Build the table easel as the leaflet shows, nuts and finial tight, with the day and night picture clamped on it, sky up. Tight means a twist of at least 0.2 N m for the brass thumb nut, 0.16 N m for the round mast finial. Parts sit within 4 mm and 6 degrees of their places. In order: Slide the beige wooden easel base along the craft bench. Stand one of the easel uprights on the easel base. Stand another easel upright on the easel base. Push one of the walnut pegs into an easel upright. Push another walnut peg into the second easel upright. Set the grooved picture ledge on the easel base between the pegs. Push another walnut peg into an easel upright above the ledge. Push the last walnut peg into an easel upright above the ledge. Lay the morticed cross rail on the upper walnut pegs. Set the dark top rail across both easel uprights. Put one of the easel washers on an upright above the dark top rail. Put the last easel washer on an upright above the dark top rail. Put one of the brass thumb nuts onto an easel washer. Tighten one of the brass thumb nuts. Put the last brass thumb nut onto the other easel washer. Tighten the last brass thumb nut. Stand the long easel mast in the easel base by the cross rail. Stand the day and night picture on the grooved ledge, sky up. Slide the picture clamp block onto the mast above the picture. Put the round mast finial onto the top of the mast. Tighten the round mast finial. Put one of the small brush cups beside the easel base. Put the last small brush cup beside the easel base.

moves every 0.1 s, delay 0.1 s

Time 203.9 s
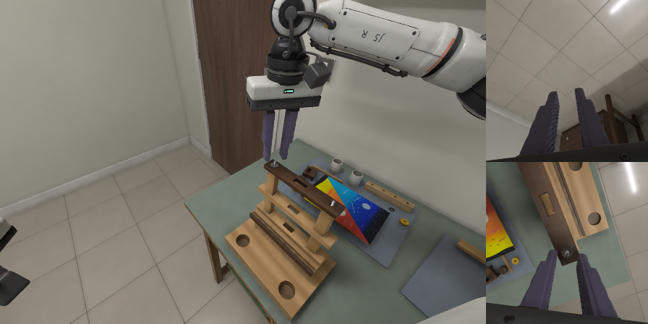C540 R518576341500600500402500482028e587527316 L399600278457589513498513401024e371528222 E480540

R514478508500503500500e506485493
R529490517500506500500e516490490
R541505523500508500500e523502490
R547517526500509500500
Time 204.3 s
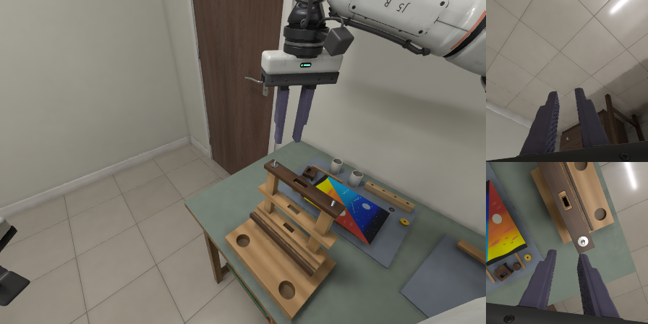C540 R527569346500600500401500489032e590522314 L399600278457589513498513401024e371528222 E480540

R550523526500510500500
R551525525500511500500
R551526522500511499500
R551527520500512499500
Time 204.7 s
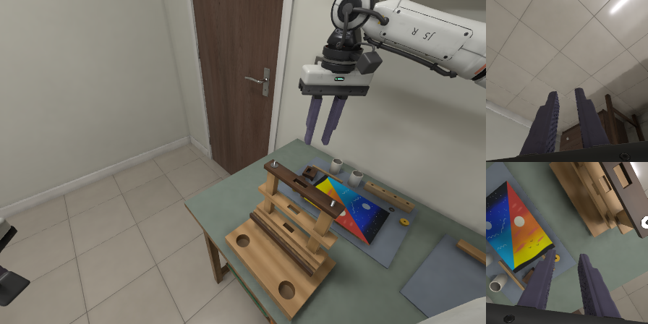C540 R549579358499600499400499504032e601529309 L399600278457589513498513401024e371528222 E480540

R551528517501512500500
R552528514501512500500
R552529512500513499500e516509487
R551530511500514499500e514507487
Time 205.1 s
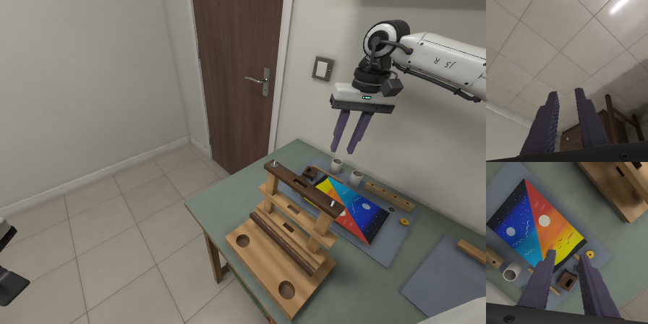C540 R572591365499600499403499523032e610535303 L399600278457589513498513401024e371528222 E480540

R551530510501513500500e514511487
R552530509501513500500
R552531507500514499500
R551531505500514499500
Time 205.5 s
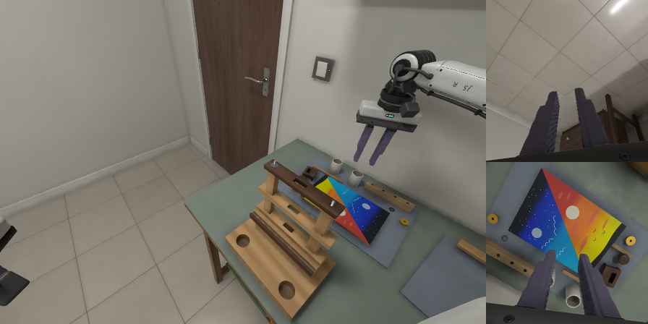C540 R594605369499600499409500542032e616540298 L399599278457589513498513401024e371528222 E480540

R551532501501514499500
R551533497501514500500
R549534491501515500500
R546535486501515499500
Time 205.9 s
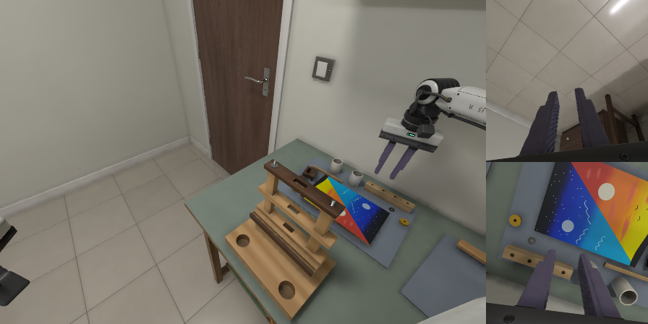C540 R617619368499600499421499561032e619544295 L399600278457589513498513401024e371528222 E480540

R539537484500513499500
R531538486500511500500
R518534491501507500500
R508526496
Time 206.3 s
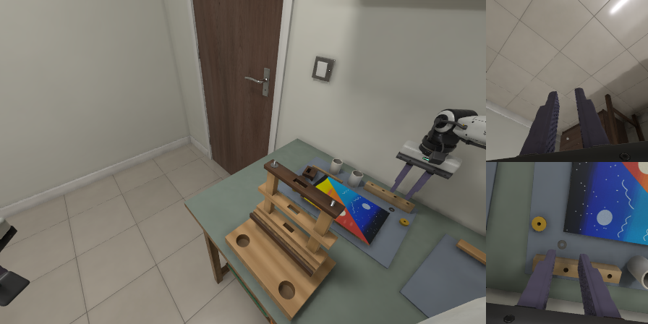C540 R633636362499600500434500575032e621548291 L399600278457589513498513401024e371528222 E480540

R502514499
hold
hold
hold
hold
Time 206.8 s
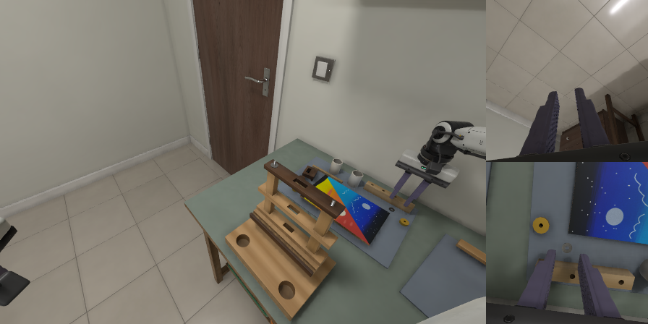C540 R634641361500600500434499575032e621550291 L399600278457589513498513401024e371528222 E480540

hold
R499512500
R499523500499500500500
R499526500499500499500
R500521500
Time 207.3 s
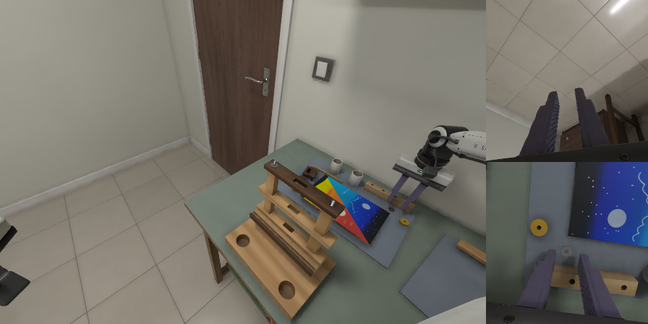C540 R633646362500600500434500575032e619551293 L399600278457589513498513401024e371528222 E480540

R501512500
hold
R500500500
hold
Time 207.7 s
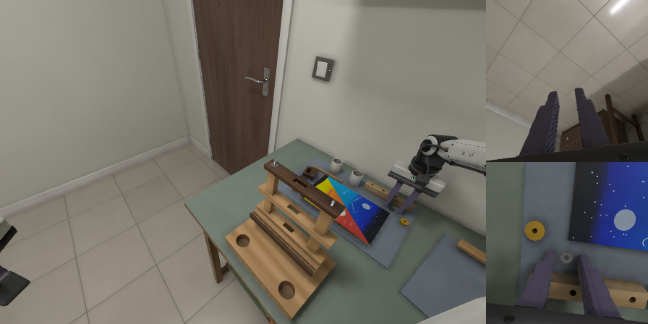C540 R633652362500600499434501575032e618554295 L399600278457589513498513401024e371528222 E480540

hold
R500502500
R500503500
R500504500
R500504500
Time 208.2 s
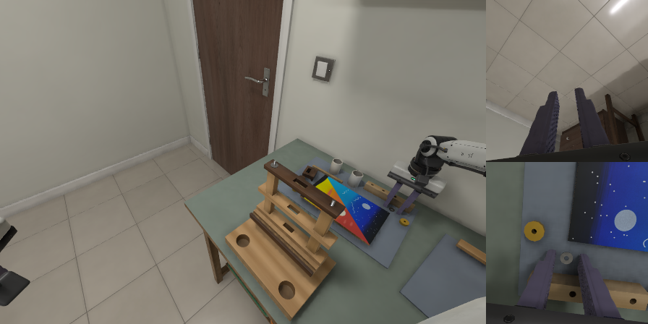C540 R633653361500600500434501575032e617554295 L399600278457589513498513401024e371528222 E480540

R500504500
R500504500
hold
R500501500
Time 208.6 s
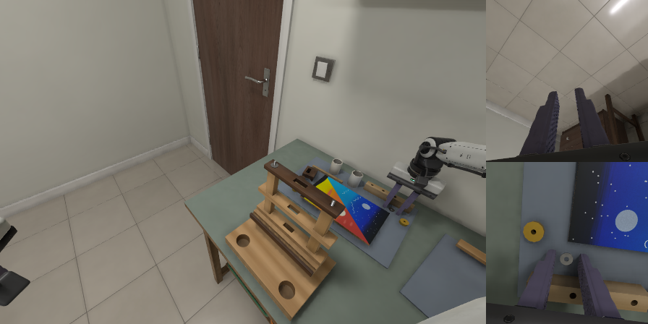C540 R634654362500600500434500575032e617555296 L399600278457589513498513401024e371528222 E480540

hold
hold
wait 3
R500501500500500500493
hold
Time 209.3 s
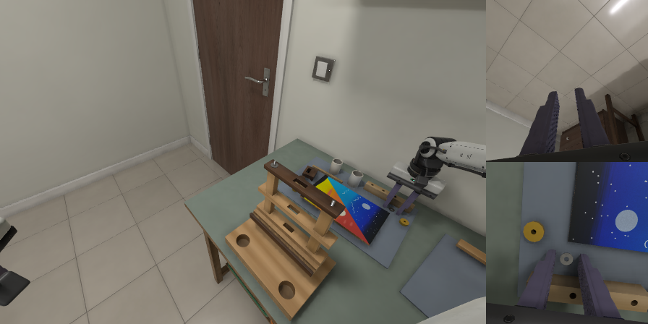C540 R633654362500600500434500575032e617555296 L399600278457589513498513401024e371528222 E480540

hold
R500501499500500500493
hold
R501501500500500500493
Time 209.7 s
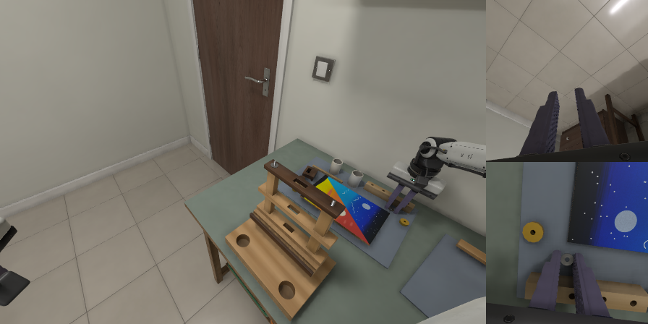C540 R633654362500600500434500575018e617555295 L399600278457589513498513401024e371528222 E480540

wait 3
R500501500500500500494
hold
hold
R500490500
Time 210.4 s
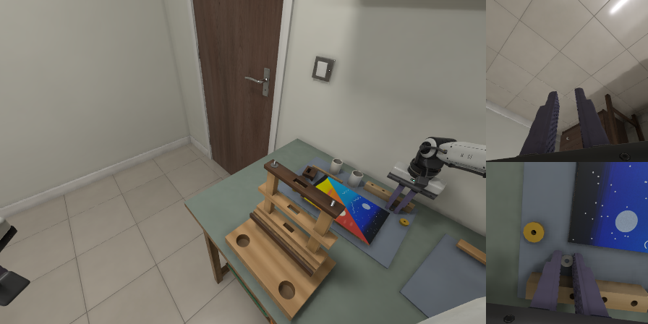C540 R633654361500600500434500575016e618555295 L399600278457589513498513401024e371528222 E480540

R500478500
R499467501499500500500
R496461502498501500500
R485458507495502499500
